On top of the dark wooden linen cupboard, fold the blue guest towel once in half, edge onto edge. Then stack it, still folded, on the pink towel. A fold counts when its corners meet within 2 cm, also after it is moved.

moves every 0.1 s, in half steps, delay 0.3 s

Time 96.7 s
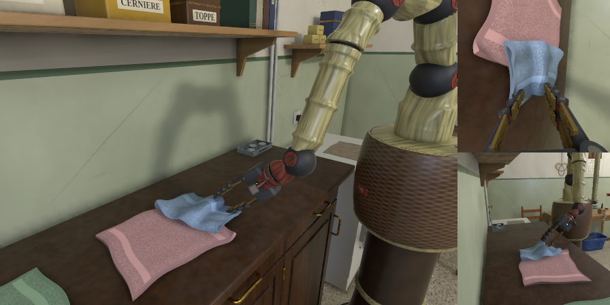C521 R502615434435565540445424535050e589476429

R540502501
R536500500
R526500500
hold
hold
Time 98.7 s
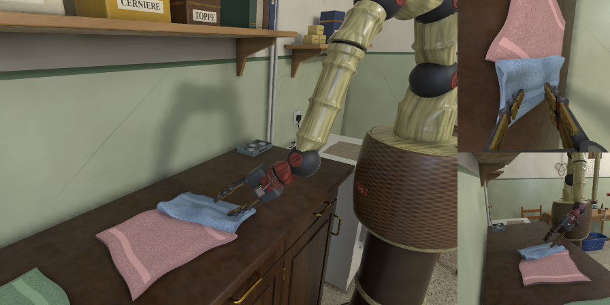C521 R500616429432565534441424528049e589476429

hold
hold
R503500503
hold
hold
hold
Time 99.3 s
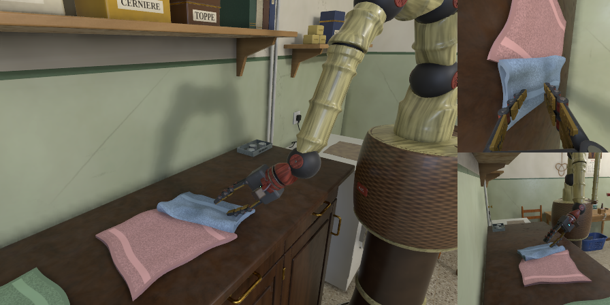C521 R500616430432565533441424528049e589477429

R502498501
R507500501
R520500498
R536498493
R549496491
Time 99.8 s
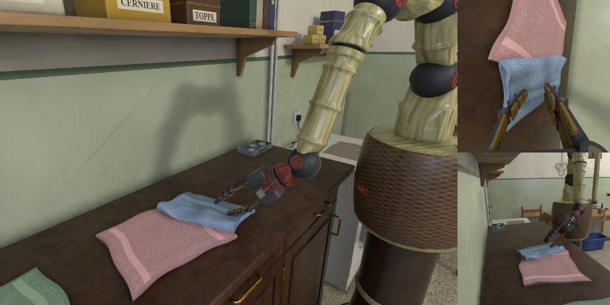C521 R500616429432565533441424528049e589477429

R554498490
R556500488
R554502487
R553500486
R553502486
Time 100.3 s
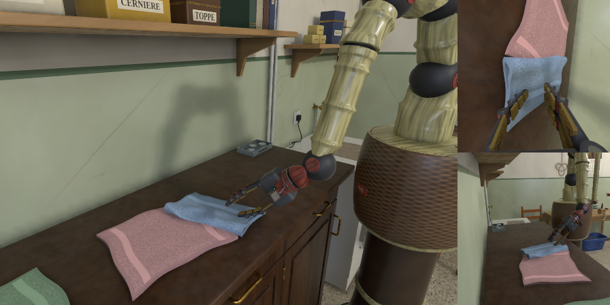C521 R511617427432565533441424528048e594475426

R553502486
R554502484
R551498482
R552500480
R551502482
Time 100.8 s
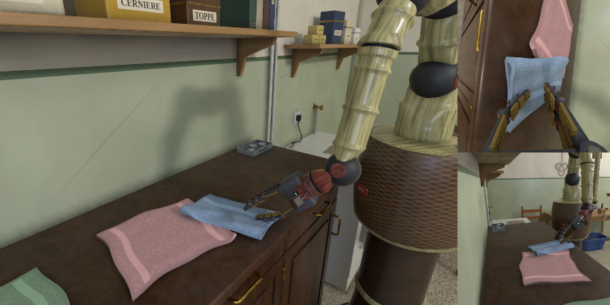C521 R525618422432565533441424528048e600474422

R547502484
R540500486
R529498490
hold
hold
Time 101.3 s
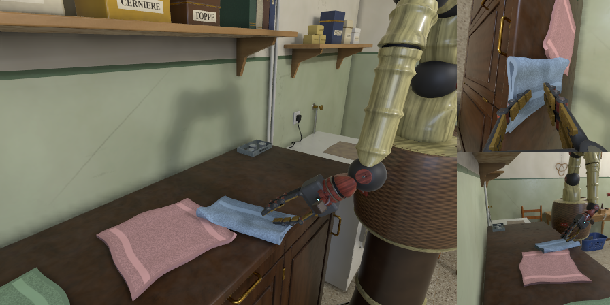C521 R536618417432565533441424528047e606473417

hold
hold
R508494499
R517490495497498500500
R521488494
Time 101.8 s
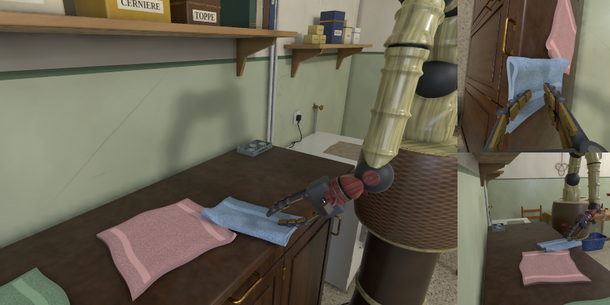C521 R537618417432565533441424528047e607473416

R522490495
R522492495
R519492492
R514494496
hold
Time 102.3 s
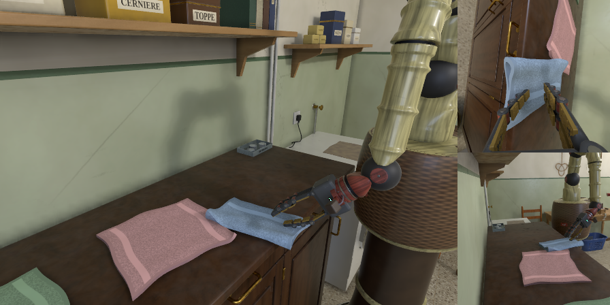C521 R542617415431565532441424528048e610471416

hold
hold
hold
hold
hold
hold
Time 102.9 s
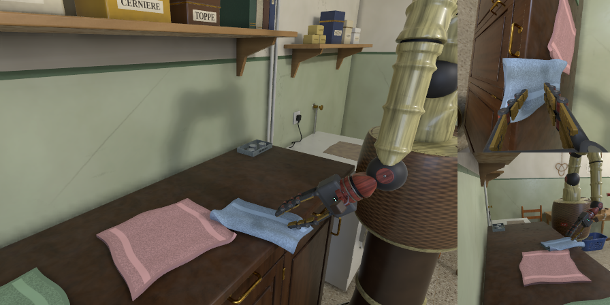C521 R543616414432565532441424528049e611471415

hold
R504486498502500501500
R509472492503500505500
R525462482506500512500
R542462477507500516500
R557478474509500520500
R561498475511500522500
R562522478513500526500
R552536477513500528500
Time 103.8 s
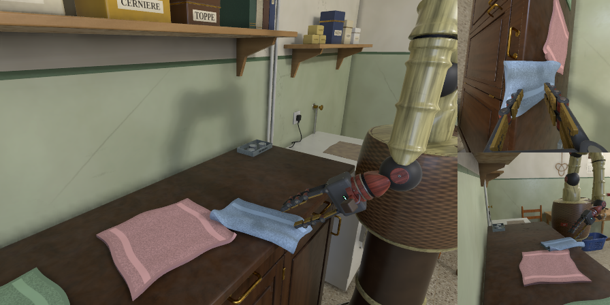C521 R550609409425556535449417524050e619470410

R537552486513500526500
R521556494509500520500
R507550503506500512500
R499536504502500507500
R498518506
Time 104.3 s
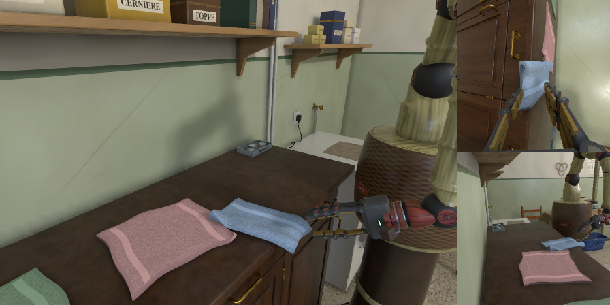C521 R561619404415535540468406515050e626492393

hold
R502496501
hold
hold
hold
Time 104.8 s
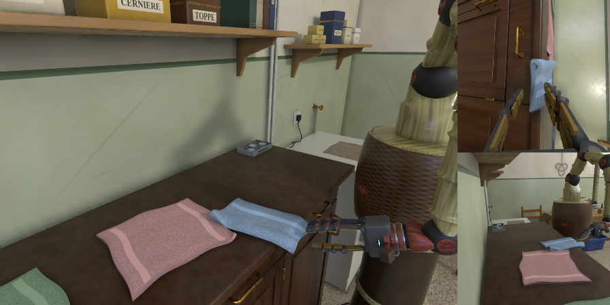C521 R561625405414532541471405514050e626499391

R489496507
R477496515
R464496522
R457498525
R461496523
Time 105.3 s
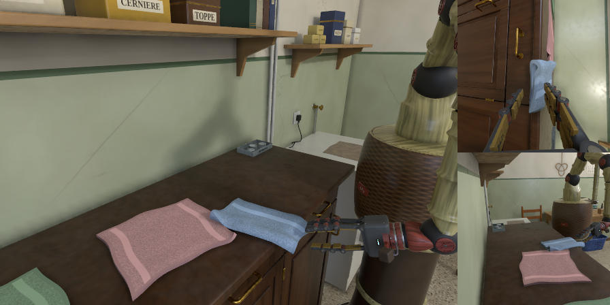C521 R558625406414532541471405514050e624499392

R471496517500500500487
R487490510
R500486503499500502474
R507484501
R507486501502500501464
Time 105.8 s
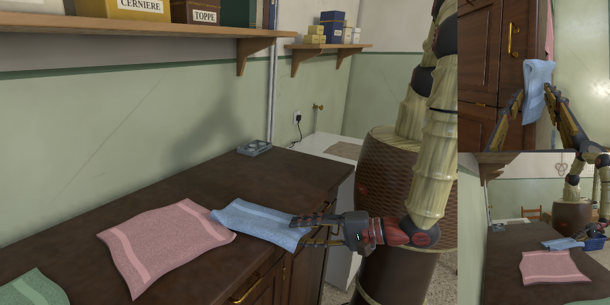C521 R550624410415532541471405514049e617498396

R504486501
R504486501500500500500
hold
R503494503
hold
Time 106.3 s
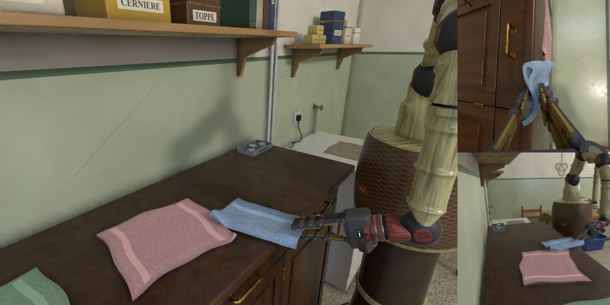C521 R551621410414532541471405514012e618496396

R502496501500500500494
R502496501500500500494
R502496501500500500494
hold
hold
hold
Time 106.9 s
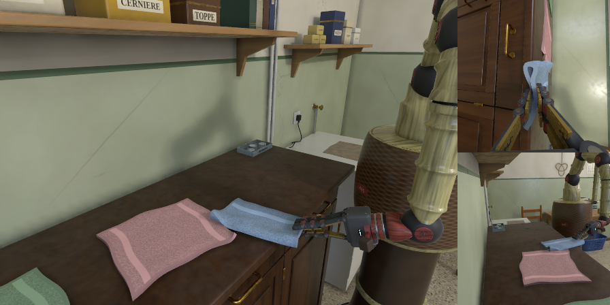C521 R551621409414532541471405514011e618495396

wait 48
R503496503
hold
hold
R499486504
R495476506498500499500
R489460507497500495500
R484448507496500492500
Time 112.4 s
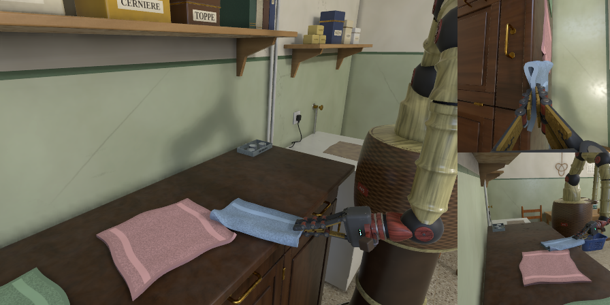C521 R551621410414532541471405514006e618495396

R477434510495500491500
R473426511495500491500
R469420513493500489500
R467420512494500488500
R463422514494502488500
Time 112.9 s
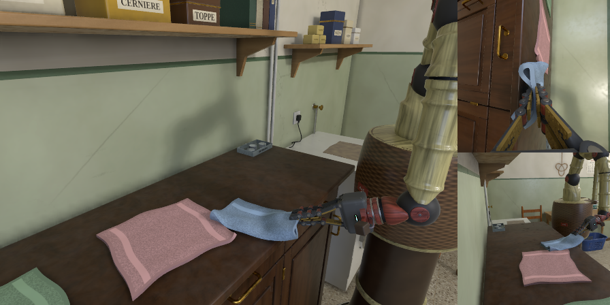C521 R546608411417539539465408517006e617479405

R460424514494502488500
R458424517493500487500
R457426519493500487500
R454426519494500488500
R452430518494500488500
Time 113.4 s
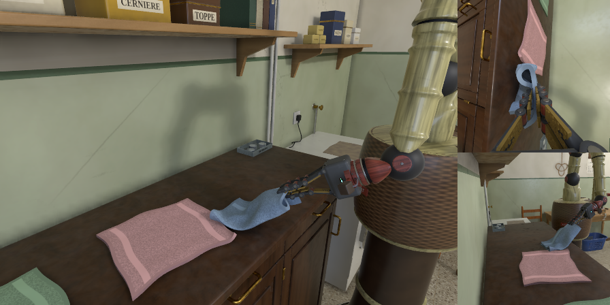C521 R537591414421549537456413521006e617458420

R452430518494502488500
R451432519494502488500
R450432521494504488500
R448434523494506488500
R447436521494508488500
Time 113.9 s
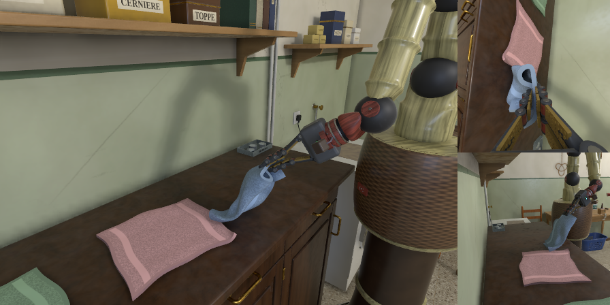C521 R524574417428560534446420526006e618443433

R445440520493510489500
R441442519493512489500
R437444518495514491500
R432452517496514492500
R429458515497512495500
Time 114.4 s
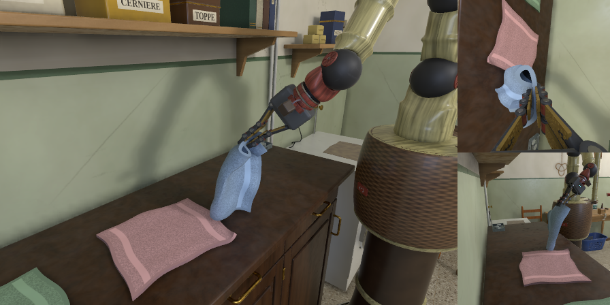C521 R510559422437569535440428534006e616436439

R426464515495512496500
R423468513497512497500
R423476510497512497500
R421482506497510497500
R419488502498510499500
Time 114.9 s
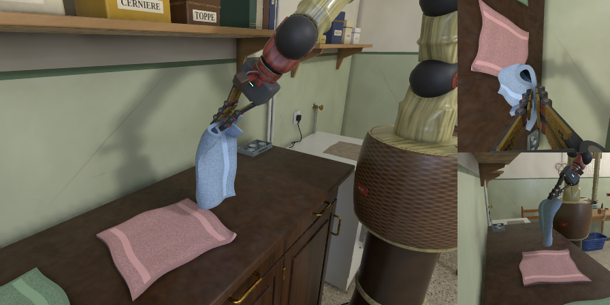C521 R492549425446575539439434544006e605438439

R420490497498510499500
R421494493499512502500
R421494490499512502500
R422498486499510502500
R426498484499508502500
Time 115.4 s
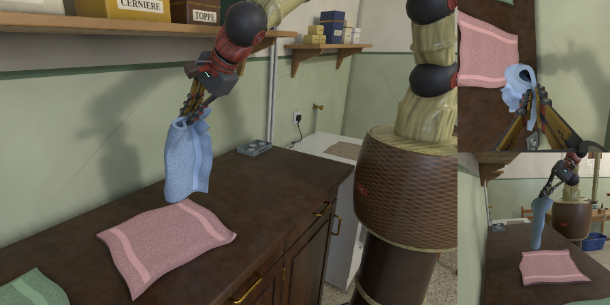C521 R470546425453577543442436550006e589448435

R433500484500508503500
R446500487500508503500
R461500491
R475496496500502503500
R490494500
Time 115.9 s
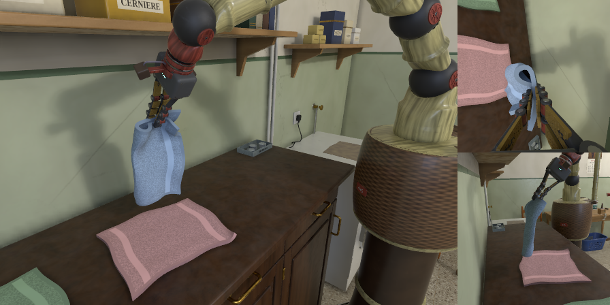C521 R450547420457577547447436556006e574465429

hold
hold
hold
hold
hold
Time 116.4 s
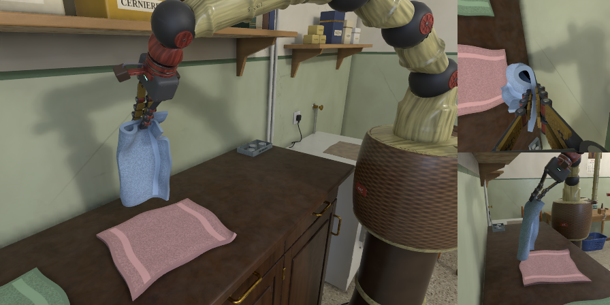C521 R446547419457577548448436556006e571469428

R502498504
hold
R505496504
hold
hold
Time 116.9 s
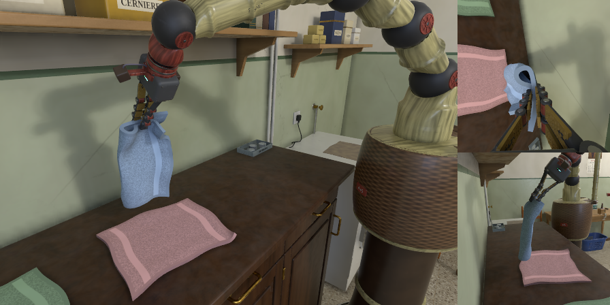C521 R446547418457577548448436556006e571470428

hold
hold
hold
hold
hold
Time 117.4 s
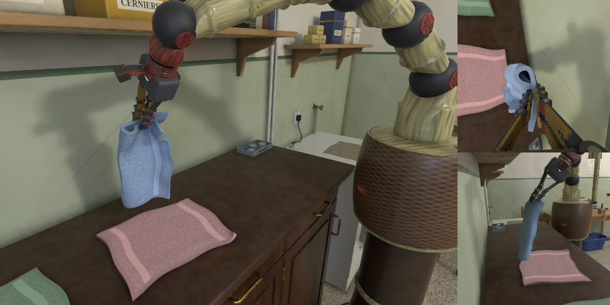C521 R446547418457577548448436556006e571470428

hold
hold
hold
hold
hold
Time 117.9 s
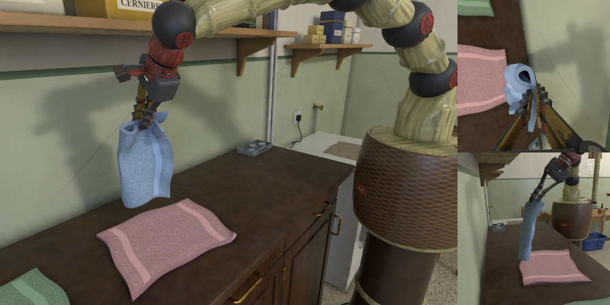C521 R446547418457577548448436556006e571470428

hold
hold
hold
hold
hold
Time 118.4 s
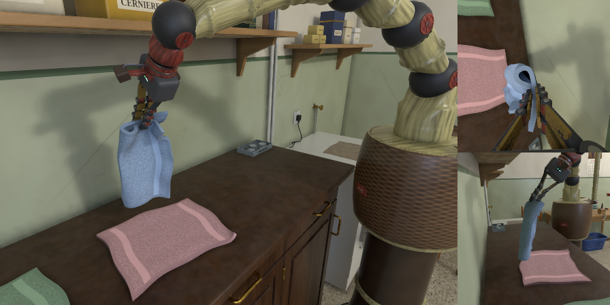C521 R446547418457577548448436556006e571470428

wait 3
R507496503499492492500
R512494504501482483500
R515492507503472474500
R518492507504464470500
R519492505505458465500
R522492505506452464500
R522492505506446464500
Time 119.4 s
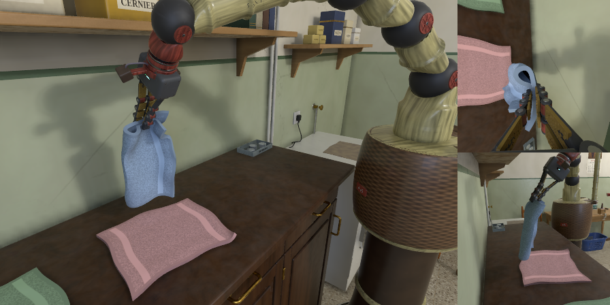C521 R448547419461581543433443547006e571467430

R521492506508442465500
R522492508512436466500
R523494506515432469500
R522494505518428471500
R518494507518426471500
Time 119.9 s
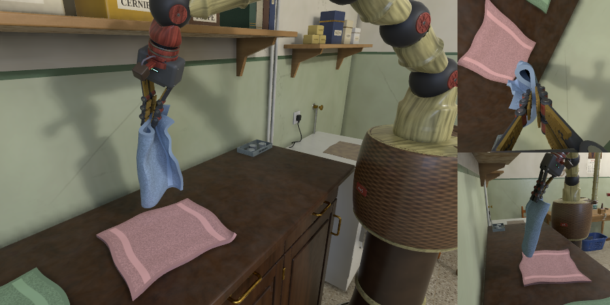C521 R452546419470590533406466507006e571464434

R514496508520424472500
R508496509520424472500
R505500507524422476490
R502502507528422479500
R499504507533424481500
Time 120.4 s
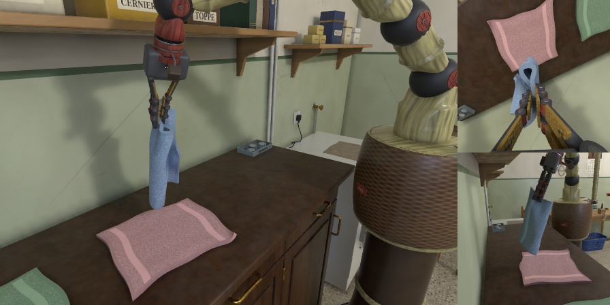C521 R456546420474592529421496439006e573461436

R494502508538426485500
R489504507540430486500
R489506507543432485500
R488506508544438487500
R488508508546442488500
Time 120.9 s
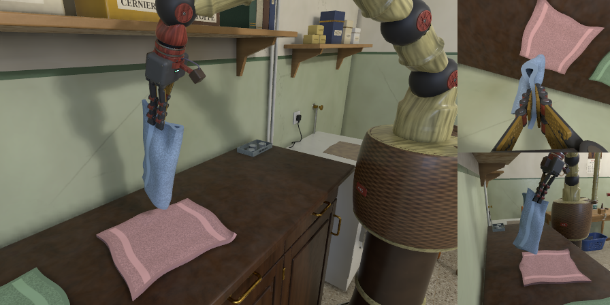C521 R454547421468588536476529408005e573462434

R488508508547448489500
R489508507547452489500
R489508507545460492500
R491506508543466494500
R492506507538472495500
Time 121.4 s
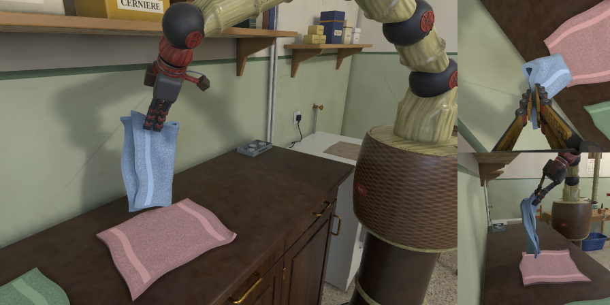C521 R450550423457576548520560423005e573464429

R495502506532478495500
R498500506518488497500
hold
hold
R505494504502500501500
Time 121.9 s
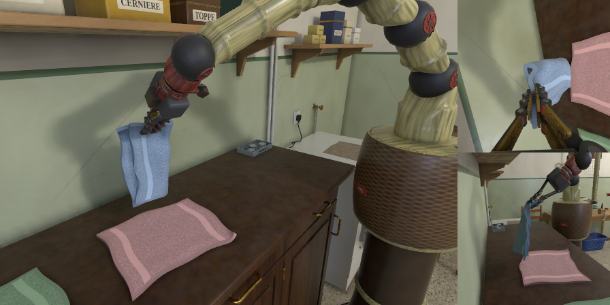C521 R448553423447561559541579454005e573468426

hold
hold
hold
hold
hold
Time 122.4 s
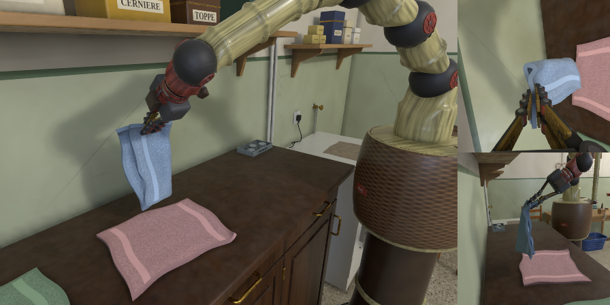C521 R448552424447561559541579455005e573468426

R503496505
hold
hold
hold
hold
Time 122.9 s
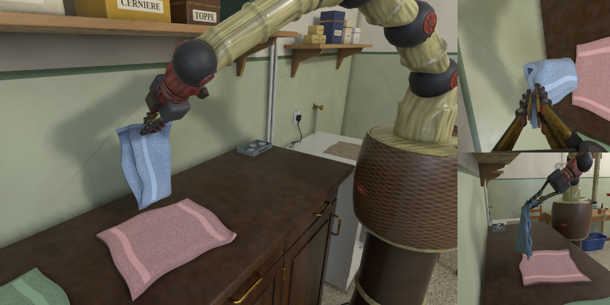C521 R448552424447561559541579455005e573468426

hold
hold
hold
hold
hold
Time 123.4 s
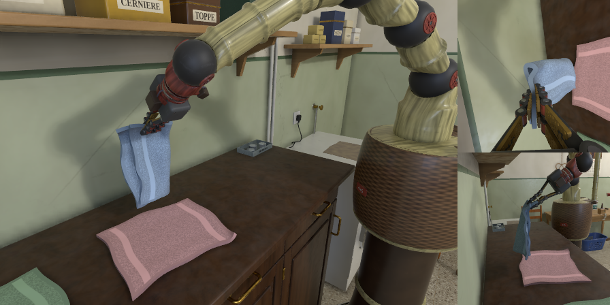C521 R448552424447561559541579455005e573468426

hold
hold
hold
hold
hold
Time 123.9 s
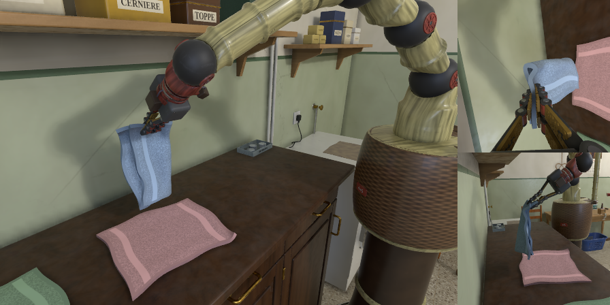C521 R448552424447561559541579455005e573468426

hold
hold
hold
hold
hold
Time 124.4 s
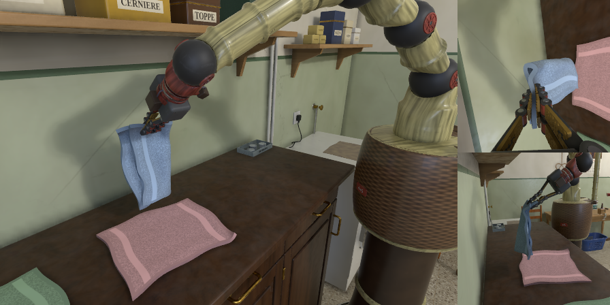C521 R448552424447561559541579455005e573468426

hold
hold
hold
hold
hold
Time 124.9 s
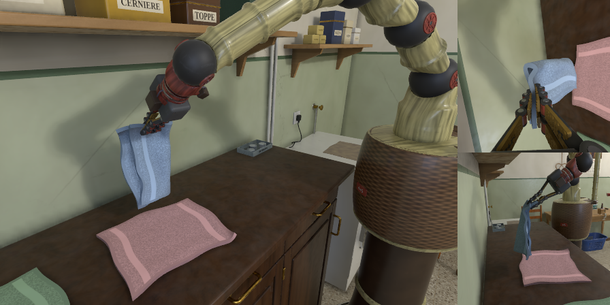C521 R448552424447561559541579455005e573468426

hold
hold
hold
hold
hold
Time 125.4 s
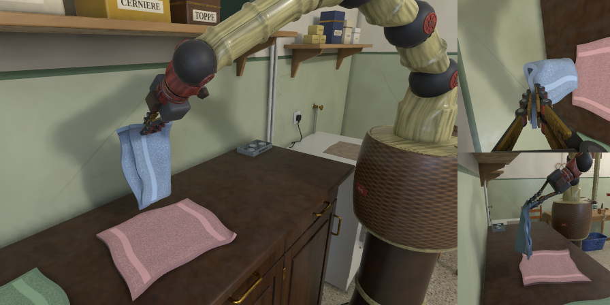C521 R448552424447561559541579455005e573468426

hold
hold
hold
hold
hold
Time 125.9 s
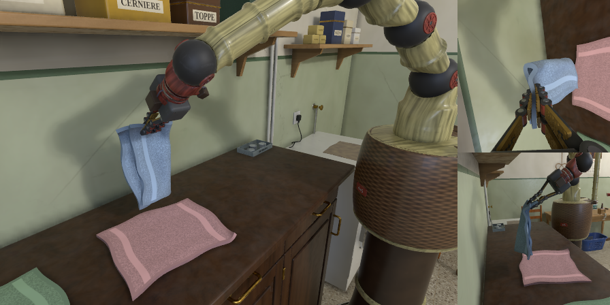C521 R448552424447561559541579455005e573468426

hold
hold
R499502507
R496512512
R490526515502498501500
R488536518503498503500
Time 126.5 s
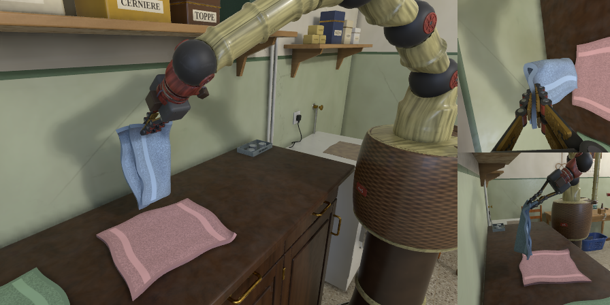C521 R448552424447561559541579455005e573468426

R492548514505498504500
R500554503505500504500
R514554486506500505500
R528544471505500507500
R537538463505498507500
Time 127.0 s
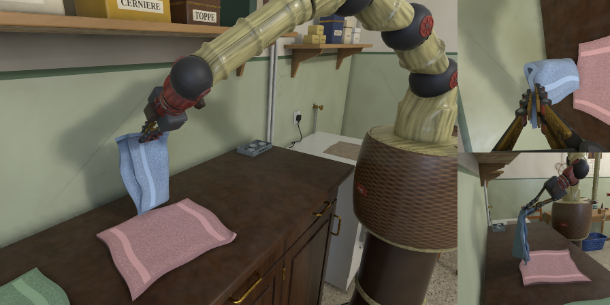C521 R445564427446559560540581457005e569475425

R539532462505498504500
R539532462503500503500
R536536462503502503500
R536536462505500504500
R536538462505500504500
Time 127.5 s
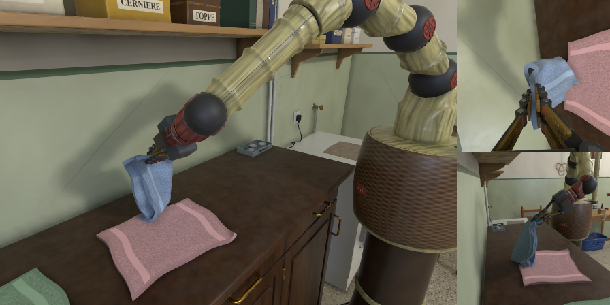C521 R452573418443554562537584460005e571480418

R539538462505500504500
R537538463505500504500
R534536464503500505500
R534538464503500505500
R533540465505500504500
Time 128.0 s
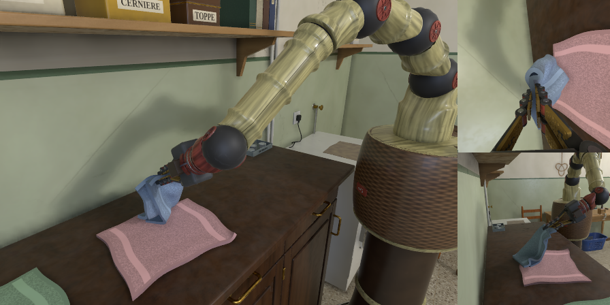C521 R461585407442550564534587463005e573486410

R533542465506500505500
R534544468506500505500
R534544468505500507500
R531544468505498507500
R529546470506498505500
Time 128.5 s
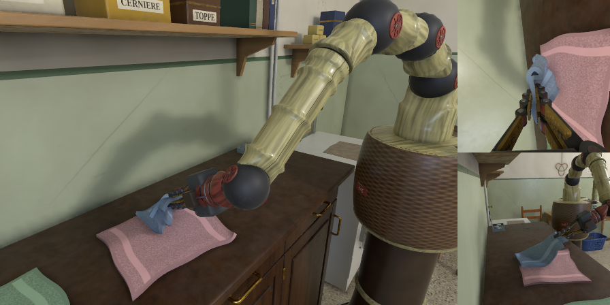C521 R468595398440545566531589466005e575496402

R528548471506500505500
R526548474505500507500
R523548478505500507500
R522542482506498505500
R518530487505498504500
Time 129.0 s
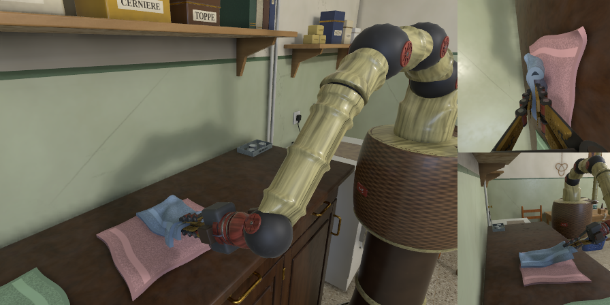C521 R475607390439540568527592471005e577510395

R512518492
R507506498500500503500
hold
hold
hold
